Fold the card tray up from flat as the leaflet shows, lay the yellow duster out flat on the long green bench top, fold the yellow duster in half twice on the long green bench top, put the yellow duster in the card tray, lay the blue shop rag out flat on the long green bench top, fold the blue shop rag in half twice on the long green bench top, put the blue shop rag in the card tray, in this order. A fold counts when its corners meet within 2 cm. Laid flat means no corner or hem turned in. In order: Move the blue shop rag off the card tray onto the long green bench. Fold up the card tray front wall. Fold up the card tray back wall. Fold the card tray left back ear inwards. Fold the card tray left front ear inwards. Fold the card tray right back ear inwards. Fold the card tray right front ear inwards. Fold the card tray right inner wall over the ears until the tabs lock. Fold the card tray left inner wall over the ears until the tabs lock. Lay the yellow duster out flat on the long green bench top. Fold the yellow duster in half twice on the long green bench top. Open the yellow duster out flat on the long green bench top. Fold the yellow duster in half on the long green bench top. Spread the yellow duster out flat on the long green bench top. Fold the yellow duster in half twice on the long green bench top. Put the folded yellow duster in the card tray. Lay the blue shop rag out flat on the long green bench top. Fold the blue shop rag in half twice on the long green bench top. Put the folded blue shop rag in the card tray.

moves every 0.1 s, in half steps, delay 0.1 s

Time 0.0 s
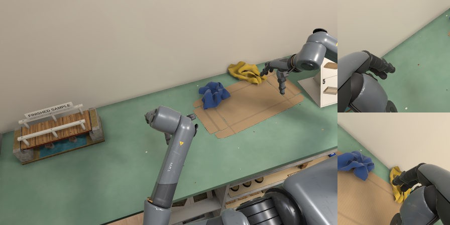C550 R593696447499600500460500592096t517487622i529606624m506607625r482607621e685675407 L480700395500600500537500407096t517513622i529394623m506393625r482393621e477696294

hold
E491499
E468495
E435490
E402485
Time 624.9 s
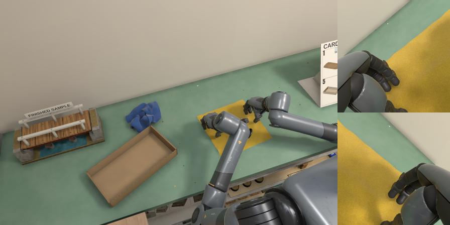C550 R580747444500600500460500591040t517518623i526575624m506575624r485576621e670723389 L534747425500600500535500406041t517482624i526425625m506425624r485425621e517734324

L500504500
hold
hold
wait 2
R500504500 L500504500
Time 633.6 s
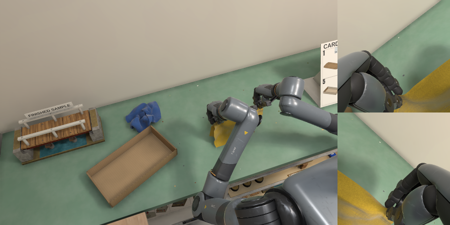C550 R582721437499600500460500591000t516542622i524555625m506552623r487549621e667719395 L537720419501600500535500406000t517460622i524445625m506446624r487452621e518731333

R505484487t502510496r500499500 L505484487
R504490491 L504490491
Rm500498499
hold
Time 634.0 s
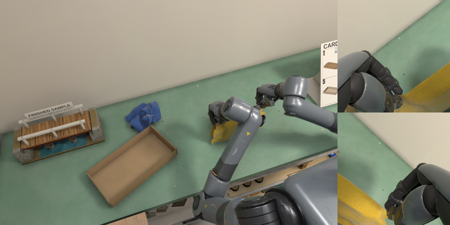C550 R583718434499600500460500591000t516544621i524551624m506552623r487548621e667719396 L538717416500600500535500406000t517460622i524445625m506446624r487452621e518731334

R500500500t502508497 L500500500
hold
Rr500503500
hold
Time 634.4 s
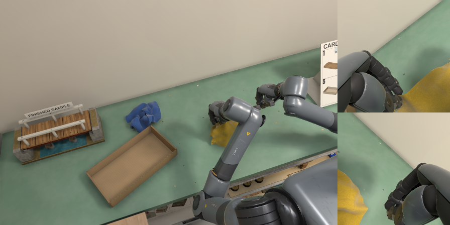C550 R583718434499600500460500591000t516544621i524551624m506552623r487548621e667719396 L538717416500600500535500406000t517460622i524445625m506446624r487452621e518731334

hold
hold
hold
hold
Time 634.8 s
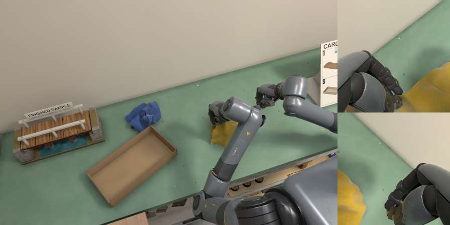C550 R583718434499600500460500591000t516544621i524551624m506552623r487551621e667719396 L538717416500600500535500406000t517460622i524445625m506446624r487452621e518731334

hold
hold
hold
hold
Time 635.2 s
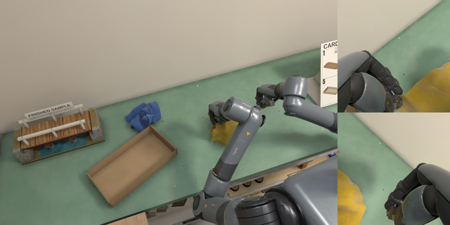C550 R583718434499600500460500591000t516544621i524551624m506552623r487551621e667719396 L538717416500600500535500406000t517460622i524445625m506446624r487452621e518731334

hold
hold
hold
hold
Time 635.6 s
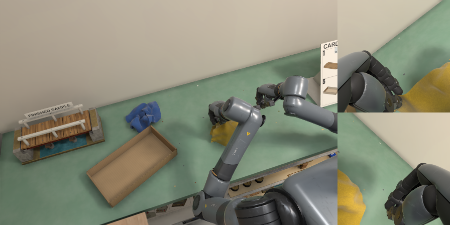C550 R583718434499600500460500591000t516544621i524551624m506552623r487551621e667719396 L538717416500600500535500406000t517460622i524445625m506446624r487452621e518731334

R499500502498500506500t502507498i500495498m500499500r500502500 L499492502
R500500506495500511500t501495501i501506501m500509501r499510501 L496482505502500501500
R501500509493500517500t501478502i502518501m500522502r498517501 L495472507
R500502511492500520500t501470503i503527501m500527502r498526500 L494466508502500501500
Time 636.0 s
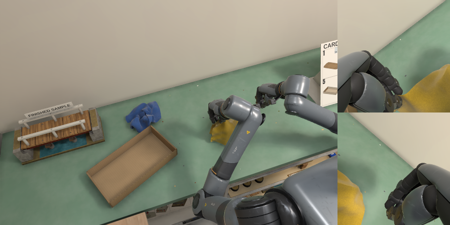C550 R583718435494600497460500591000t516542621i524554624m506556624r487557621e668719395 L537715417500600500535500406000t517460622i524445625m506446624r487452621e518730335

R499502513491500522500m500519500 L494464510504502502500
R497502512491500522500t500487500i501513500m500510499 L491464511
R497502512492502520500m500503499 L492464510502500501500
R498502514491502522500 L494464510504500502500
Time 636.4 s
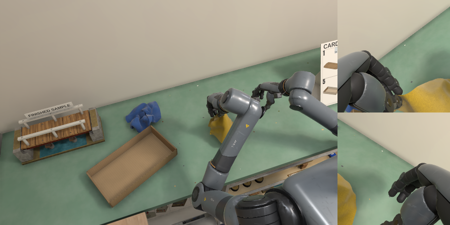C550 R582718438478597490460500592048t517515624i526579625m506579625r485579621e670723390 L535707419499600502534502406000t517460622i524445625m506446624r487452621e518727341

R496502514493500523500t500499500 L494464510
R497502512493500523500 L492464510504500502500e478472521
R494504510491500522500 L493464512e460464518
R487504510491502522500 L493464512504500502500e460462518
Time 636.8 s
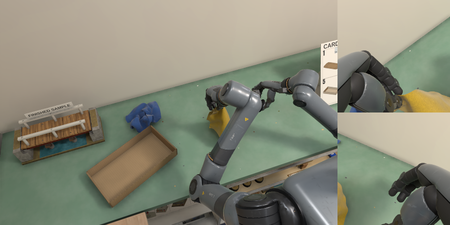C550 R581718440462591484460499592050t517514624i527580625m506580625r484580621e670727385 L534699421498600505534505406000t517460622i524445625m506446624r487452621e516722346

R483506510492502520500 L493464512504500502500e471464518
R481508509491500522500 L495464513504500502500e478468517
R480508507491500522500 L495464513504500500500
R480508507491500522500 L495464513504500500500e489474517
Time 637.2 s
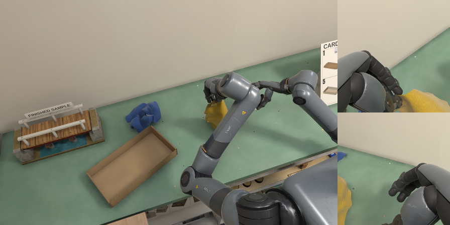C550 R577720442448583478460499592050t517513624i527580625m506580625r484580621e668730381 L533691424497600507534507406000t517460622i524445625m506446624r487452621e509714350

R479508509491500522500 L494464515504500502500
R479508509491500522500 L494464515504500502500
R477508508493500523500 L494466515504500502500
R480508507493502521500 L495466513504500502500
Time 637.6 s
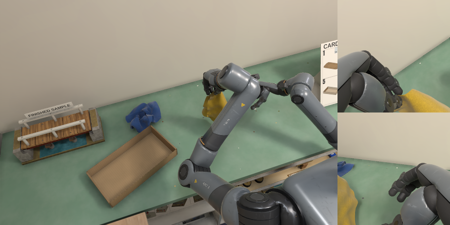C550 R571721444435571473460499592050t517513624i527580625m506580625r484580621e665733377 L531684427497599510534510407000t517460622i524445625m506446624r487452621e507709354

R481508505492502520500 L495468511504500502500
R482506506492500518500 L496472509504500502500
R485506505494500515500 L496478509504500502500
R491504505496500509500 L498484506
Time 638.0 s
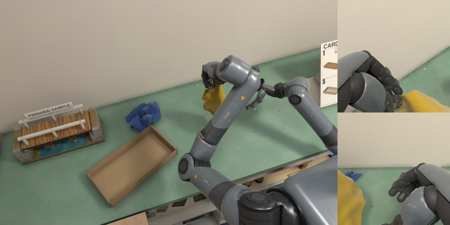C550 R567722445426560469461499592050t517513624i527580625m506580625r484580621e661736374 L530677430495599512534513407000t517460622i524445625m506446624r487452621e507704357

R495502502 L499492502
R498500499499500502500
L500500500
hold
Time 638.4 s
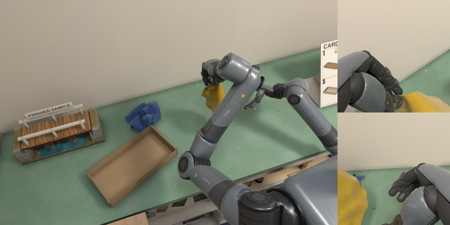C550 R566723445424557468461499592050t517513624i527580625m506580625r484580621e660736373 L530676431495599513534514407000t517460622i524445625m506446624r487452621e507703358

hold
hold
hold
hold
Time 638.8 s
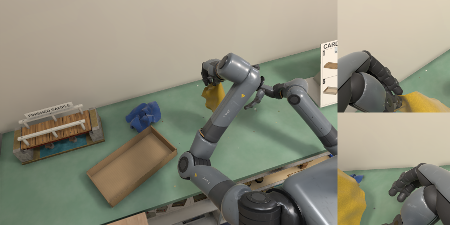C550 R566723445424557468461499592050t517513624i527580625m506580625r484580621e660736373 L530676431495599513534514407000t517460622i524445625m506446624r487452621e507703358

hold
hold
hold
hold
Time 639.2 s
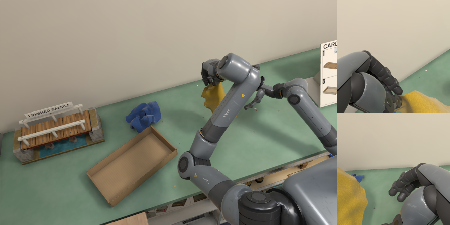C550 R566723445424557468461499592050t517513624i527580625m506580625r484580621e660736373 L530676431495599513534514407000t517460622i524445625m506446624r487452621e507703358

hold
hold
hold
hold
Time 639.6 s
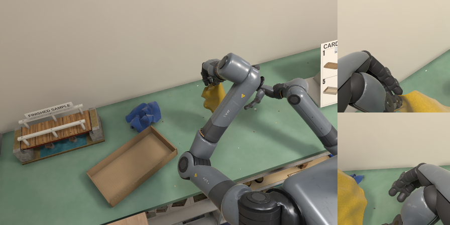C550 R566723445424557468461499592050t517513624i527580625m506580625r484580621e660736373 L530676431495599513534514407000t517460622i524445625m506446624r487452621e507703358

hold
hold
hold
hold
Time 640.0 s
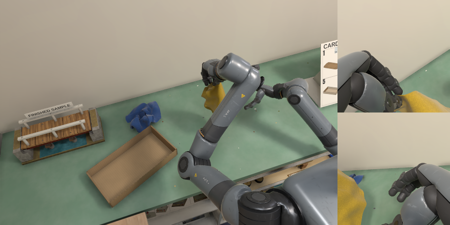C550 R566723445424557468461499592050t517513624i527580625m506580625r484580621e660736373 L530676431495599513534514407000t517460622i524445625m506446624r487452621e507703358

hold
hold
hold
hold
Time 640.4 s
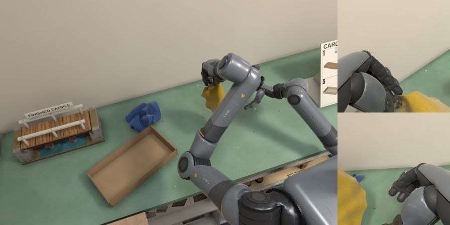C550 R566723445424557468461499592050t517513624i527580625m506580625r484580621e660736373 L530676431495599513534514407000t517460622i524445625m506446624r487452621e507703358

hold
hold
L500498500500506500500
L498498499500512500500e490500494
R500498500 L498500499500516500500
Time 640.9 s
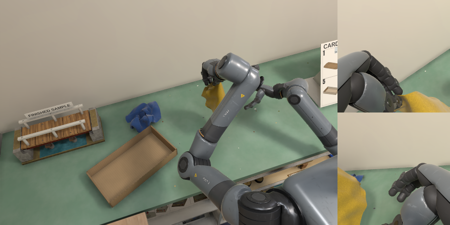C550 R566723445424557468461499592050t517513624i527580625m506580625r484580621e660736373 L530676431495599513531514406000t517460622i524445625m506446624r487452621e507703358

R500498500 L496500498501520498500
L496500498501524498500e480500485
L498498499500524500500e467490480
L496498498500522500500e464484478
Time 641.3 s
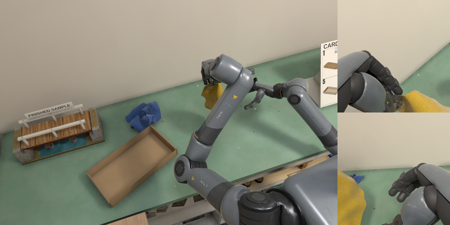C550 R566723445424557468461499592050t517513624i527580625m506580625r484580621e660736373 L529676431498599513516514402000t517460622i524445625m506446624r487452621e504703356

L497500497500522500500e467486480
L497500497500524500500
L498498499501524498500
L497500501501522498500
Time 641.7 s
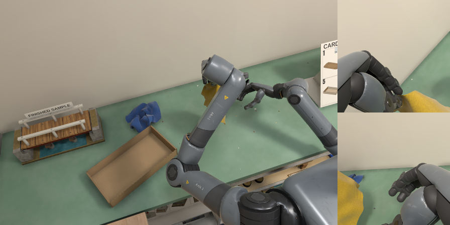C550 R566723445424557468461499592050t517513624i527580625m506580625r484580621e660736373 L529676430500599513499513401000t517460622i524445625m506446624r487452621e498701352

L498500499500522500500
L496500498500522500500
L498500499500522500500
L498500499500522500500
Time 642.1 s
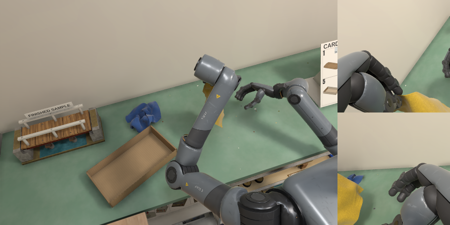C550 R566723445424557468461499592050t517513624i527580625m506580625r484580621e660736373 L528676430502599513482514403000t516460622i524445625m506446624r487452621e497702351

L498498499500524500500
L496498498500524500500
L496500498500522500500
L498500499500522500500
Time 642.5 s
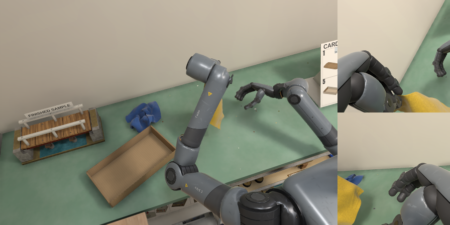C550 R566723445424557468461499592050t517513624i527580625m506580625r484580621e660736373 L528676430504599513465514407000t516460622i524445625m506446624r487452621e497701350

L498500499500522500500
L498500499500522500500
L498498499501522498500
L498498499501522498500
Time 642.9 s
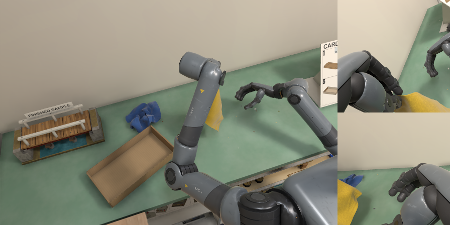C550 R566723445424557468461499592050t517513624i527580625m506580625r484580621e660736373 L527676430507599512451514414000t516460622i524445625m506446624r487452621e497701350

L498500499500520500500
L498500499500514500500
L500500500500510500500
hold
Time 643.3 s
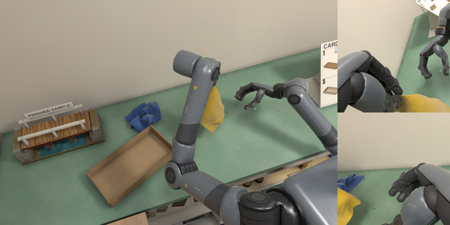C550 R566723445424557468461499592050t517513624i527580625m506580625r484580621e660736373 L527676430509599511440514421000t516460622i524445625m506446624r487452621e497700351

hold
hold
hold
hold
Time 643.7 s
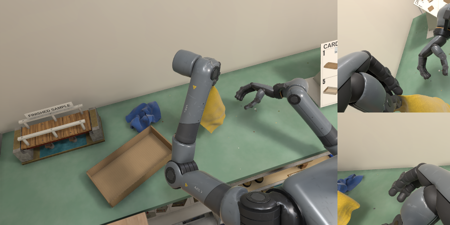C550 R566723445424557468461499592050t517513624i527580625m506580625r484580621e660736373 L527676430509599511439514422000t516460622i524445625m506446624r487452621e497700351

hold
hold
hold
hold
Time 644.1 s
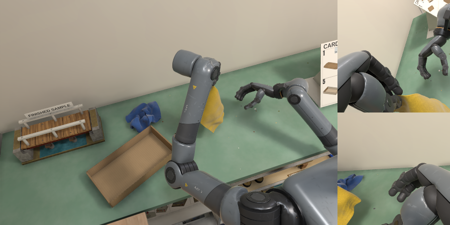C550 R566723445424557468461499592050t517513624i527580625m506580625r484580621e660736373 L527676430509599511439514422000t516460622i524445625m506446624r487452621e497700351

hold
hold
hold
hold
hold
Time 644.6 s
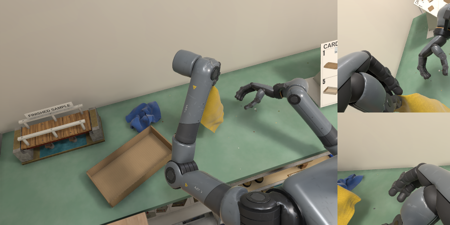C550 R566723445424557468461499592050t517513624i527580625m506580625r484580621e660736373 L527676430509599511439514422000t516460622i524445625m506446624r487452621e497700351

hold
hold
hold
hold
